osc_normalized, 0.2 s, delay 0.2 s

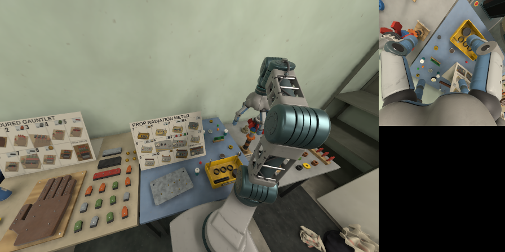R 422 -286 306, 0 0 -100, 8 100 0, 144, tips 0 -81 158, 82 0 158, 0 82 158, -82 0 158. Base. Camera 20 142 726, 71 -19 -68, -25 -97 0

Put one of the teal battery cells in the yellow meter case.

[0.191, 0.051, -0.223, 0.000, 0.000, -0.168, -0.37, 0.000, 0.050, -0.001, -0.043, 0.000, -0.001, 0.000, -0.043, -0.001, 0.043, 0.000, -0.001, 0.000, 0.000, 0.000]
